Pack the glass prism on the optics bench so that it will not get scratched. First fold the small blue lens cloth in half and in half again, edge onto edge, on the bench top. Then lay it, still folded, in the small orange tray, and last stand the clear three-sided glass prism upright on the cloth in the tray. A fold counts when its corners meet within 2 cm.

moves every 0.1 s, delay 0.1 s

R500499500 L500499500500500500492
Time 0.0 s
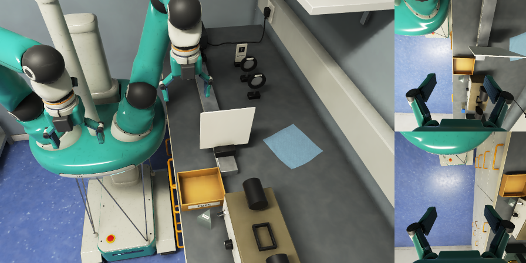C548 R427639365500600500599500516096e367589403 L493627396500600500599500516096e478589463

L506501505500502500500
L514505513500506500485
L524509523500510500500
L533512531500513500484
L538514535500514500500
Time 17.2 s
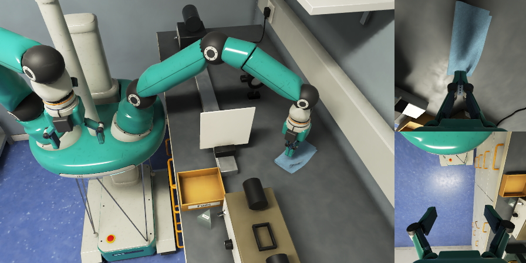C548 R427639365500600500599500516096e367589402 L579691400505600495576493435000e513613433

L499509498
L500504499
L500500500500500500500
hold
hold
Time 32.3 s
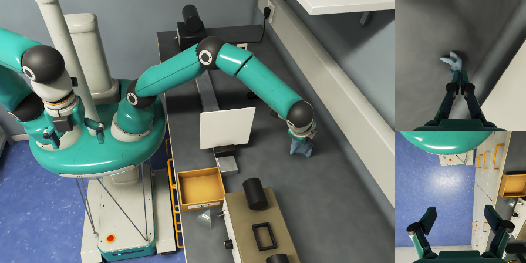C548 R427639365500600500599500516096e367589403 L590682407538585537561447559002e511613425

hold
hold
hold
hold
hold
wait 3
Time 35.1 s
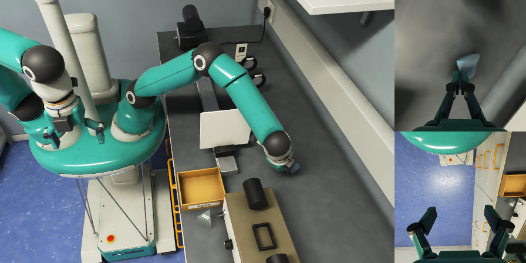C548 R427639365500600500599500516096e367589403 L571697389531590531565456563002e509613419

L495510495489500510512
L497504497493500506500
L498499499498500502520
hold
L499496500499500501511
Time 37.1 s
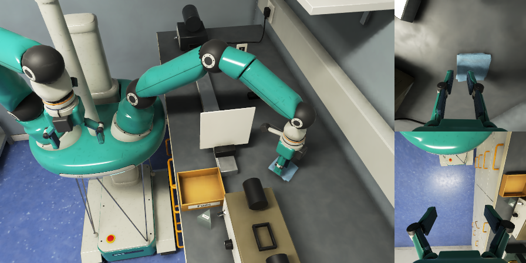C548 R427639365500600500599500516096e367589403 L570695387500600500571500570029e513615425

L500517502
L500511501500499500490
L501505502
L502501503500500500480
L503499503
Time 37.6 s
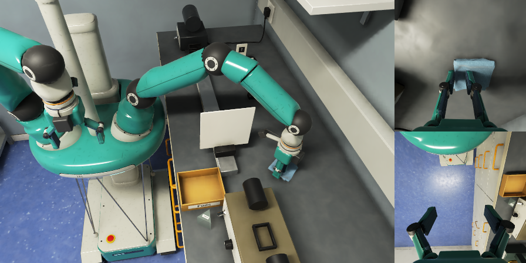C548 R427639365500600500599500516096e367589403 L571702389500600500570500571018e515617425

L503499503500500500494
L503499503500500500495
L502499503
L502500503
L502499502
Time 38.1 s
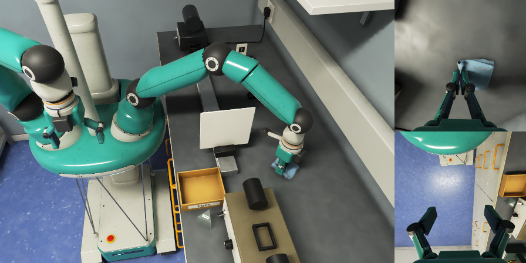C548 R427639365500600500599500516096e367589403 L572702390500600500570500571003e515618426

L502490503
L503480503
L504471504
L503467504
L503469503
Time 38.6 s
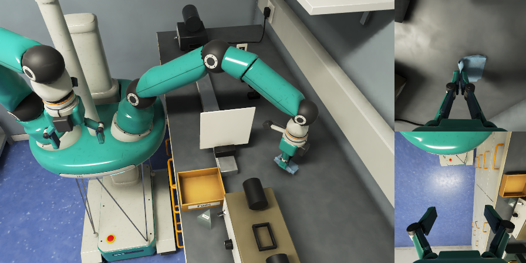C548 R427639365500600500599500516096e367589403 L573693391500600500570500571002e514616426

L502474502
L501485502
L500494501
hold
hold
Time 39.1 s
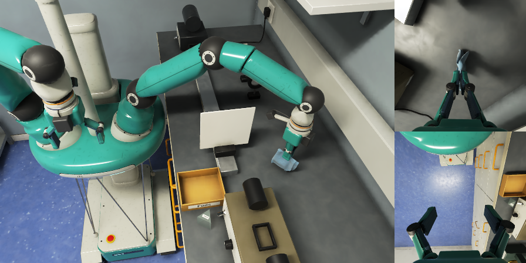C548 R427639365500600500599500516096e367589403 L574684392500600500570500571002e513614427

hold
hold
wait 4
L497491498500506500500
L494483495500512500500
L488479491499517499500
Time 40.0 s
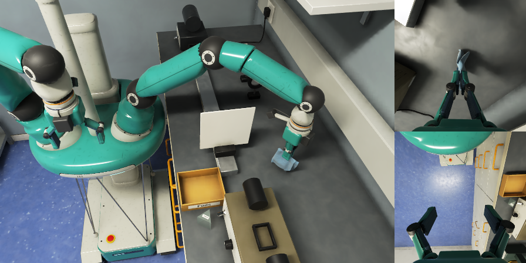C548 R427639365500600500599500516096e367589403 L573681391500600500576500565002e512613427

L483481488500520500500
L478485485500522500500
L477490483500521500500
L480493485500517500500
L485495489500513501500
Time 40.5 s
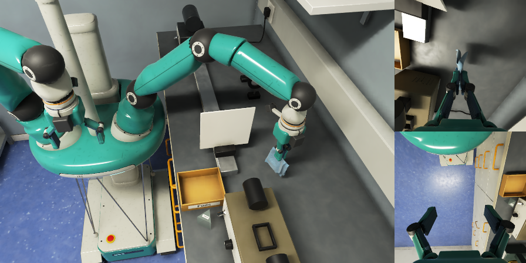C548 R427639365500600500599500516096e367589402 L562675383500600500594499533002e506607427

L491496494500508501500
L495498498
L498498500500501500500
hold
L500499500
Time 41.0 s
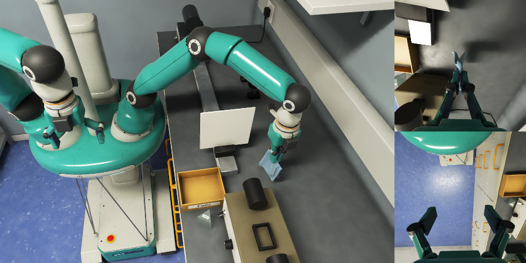C548 R427639365500600500599500516096e367589403 L560674381500600500597500526002e505606426

hold
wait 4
L503501500497494503500
L505504499494487507500
L508507499492482510500
L509508499490479511500
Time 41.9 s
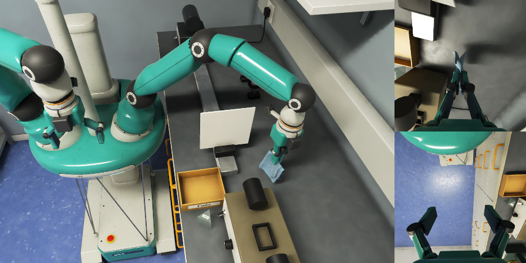C548 R427639365500600500599500516096e367589403 L561675381494600494592508538002e507608426

L509507498490478511500
L509507498490478512500
L509507498490478512500
L510508498490478512500
L510507499490478511500
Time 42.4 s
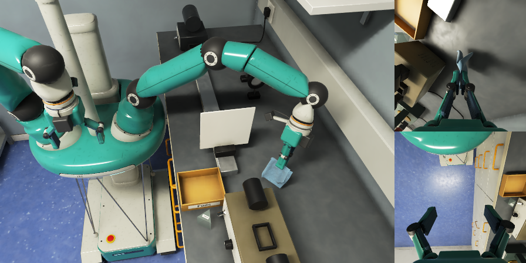C548 R427639365500600500599500516096e367589403 L566680380479593471566535567002e514615428

L510508500489479512500
L509510504487484512500
L510511510485489511500
L512511518488494507500
L513511525494498503500
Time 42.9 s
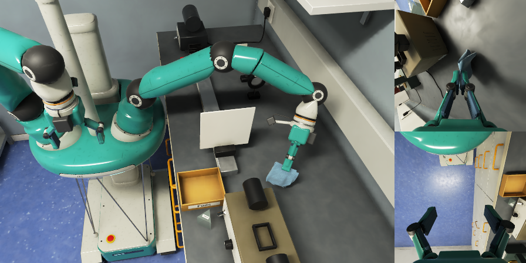C548 R427639365500600500599500516096e367589403 L572686382473579445534562571002e520621434

L513511528499500500500
L512513528503501499500
L512515526509501496500
L511518523515500493500
L508518518520500490500
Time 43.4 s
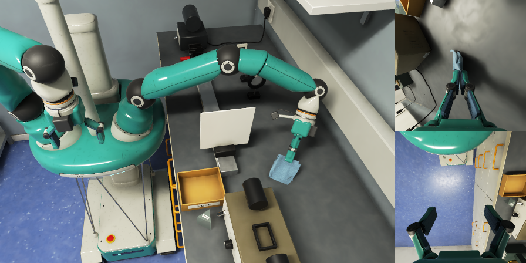C548 R427639365500600500599500516096e367589403 L579693396475582449536557574002e525627439

L506516514522500489500
L505512510521500490500
L504508507517500492511
L502503504510500495500
L501499502504500498518
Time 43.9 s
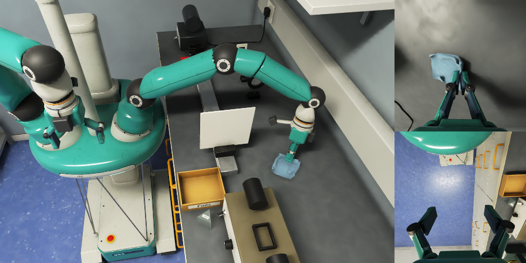C548 R427639365500600500599500516096e367589403 L581701402490598481543522588011e521623435

L500497502
L500496502500500500504
L501489502
L501483501500498500494
L500483496503491499500
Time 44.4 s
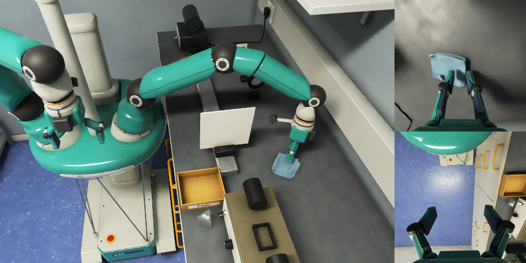C548 R427639365500600500599500516096e367589403 L582698403491598481542521588025e521622435

L498487491506482499488
L497491486507476499500
L496493484508473499495
L496493483508472499500
L496493483508473499492
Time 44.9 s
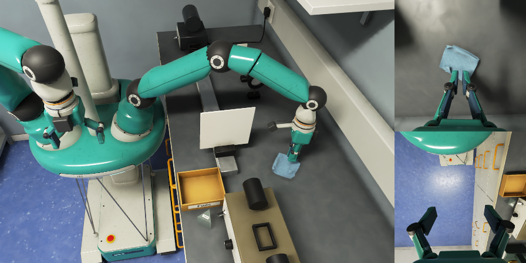C548 R427639365500600500599500516096e367589403 L580692396498600492501508600007e517619430

L496494486507478500500
L497496491505484500500
L499497495503491500500
L500498498501496500500
hold
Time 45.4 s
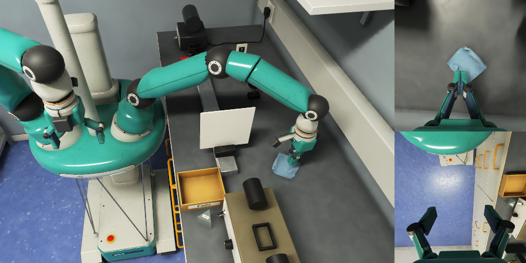C548 R427639365500600500599500516096e367589403 L579691391500600500476500597000e517620425

hold
hold
L498503502500494500500
L497507504499488499500
L497509505499485499500
L497509505499484500500
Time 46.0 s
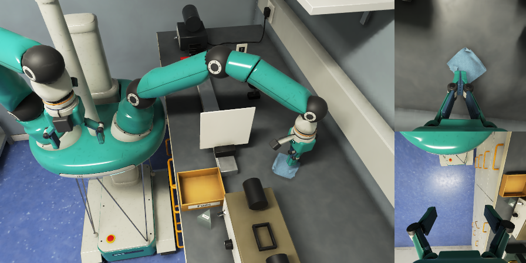C548 R427639365500600500599500516096e367589403 L579693392500600500468500595000e517619426

L498512505499486500500
L498514504499490500500
L499512502500495500500
L500510500
L500509500
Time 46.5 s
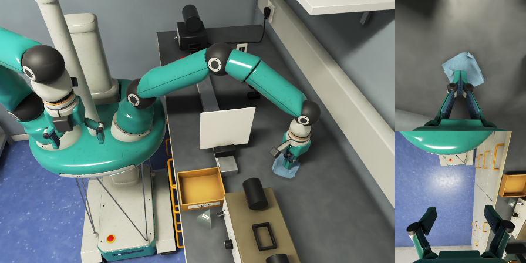C548 R427639365500600500599500516096e367589403 L578700394501600499448501586000e517619427

L500508501
L500504501
L499501500500500500510
L500501500500500500509
L501501499
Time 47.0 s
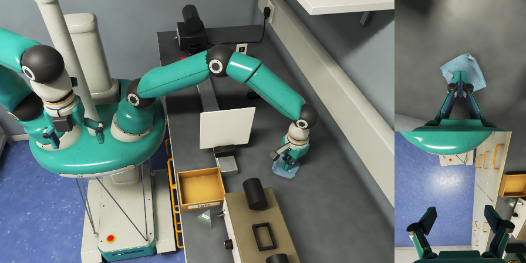C548 R427639365500600500599500516096e367589403 L578702394501600499448502586000e518620427

L501500499497500499500
L500500499495500497506
L500500500494500496500
L500500500494500496512
L501500499495500497500
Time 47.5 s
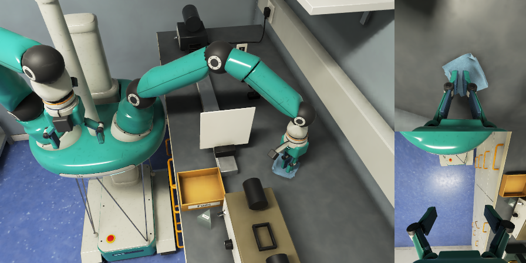C548 R427639365500600500599500516096e367589403 L578702393505600493448509585013e516617429

L501500498496500498506
L502501497499500500500
L502501497503500502500
L502502496505501503500
L502502497507501504500
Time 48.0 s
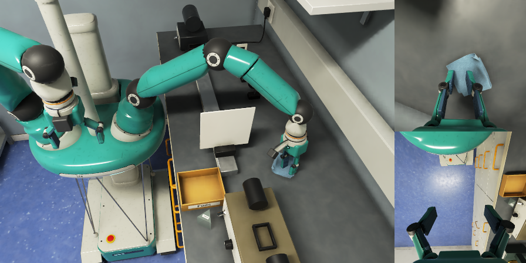C548 R427639365500600500599500516096e367589403 L579701392506599490448511585025e517618428

L501503498507500504500
L501503499506500504500
hold
L500501500501500501500
L500495500
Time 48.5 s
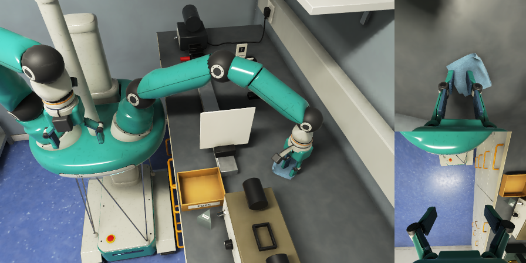C548 R427639365500600500599500516096e367589403 L579702391500600499448501586025e519623425

L500488501
L501481505
L500477509
L500479511
L500483510
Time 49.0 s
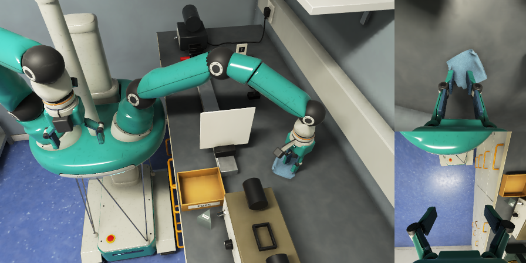C548 R427639365500600500599500516096e367589403 L579695393500600500448500586025e518620426

L500490506
L500494503
hold
hold
hold
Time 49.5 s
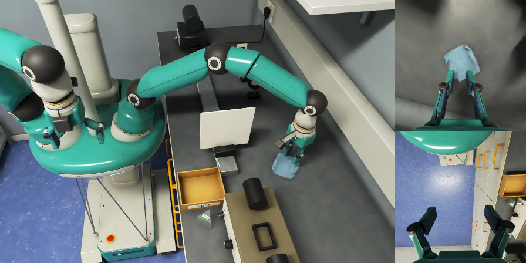C548 R427639365500600500599500516096e367589402 L579691395500600500448500586025e516618428

L500501502500508500500
L501502505500518500503
L502503508500526500500
L503504510500532500500
L504504511500534500500
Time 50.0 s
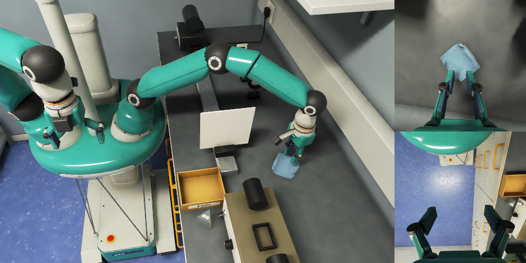C548 R427639365500600500599500516096e367589403 L580692397500600500469500595025e517618428

L503505510500535500500
L503505509500534500500
L502506508500531500500
L502511506500521500500
L501516504500511500500
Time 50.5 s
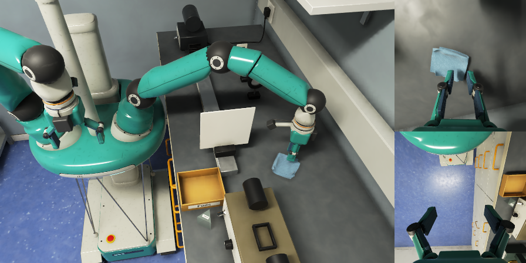C548 R427639365500600500599500516096e367589403 L581695402500600500530500595028e518619430

L500516502
L500512501500501500491
L499506499
L499501497500499499481
L498499497
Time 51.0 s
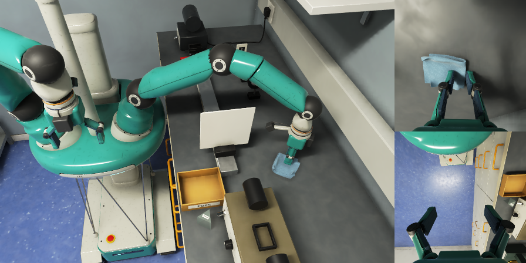C548 R427639365500600500599500516096e367589403 L582702403499600500539500592021e519621430

L498499496500500500495
L498499496
L499499497
L499499498
L499498498
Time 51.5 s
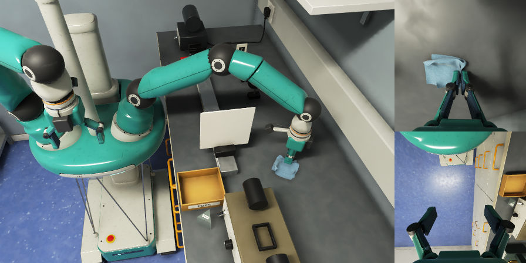C548 R427639365500600500599500516096e367589403 L581702401500600500539500592003e519621430

L499489497
L498477497
L498468496500504500500
L499464496500508500500
L509465494500512500500
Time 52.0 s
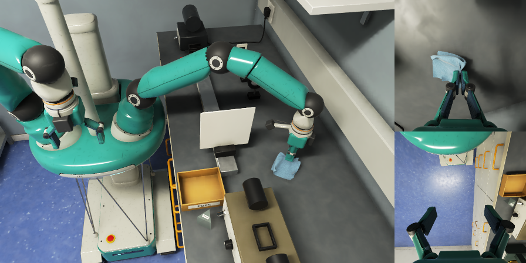C548 R427639365500600500599500516096e367589403 L580692399500600500542500591003e516617429

L518470493500515500500
L522480494500514501500
L520487496500511500500
L513493498500507500500
L506496499
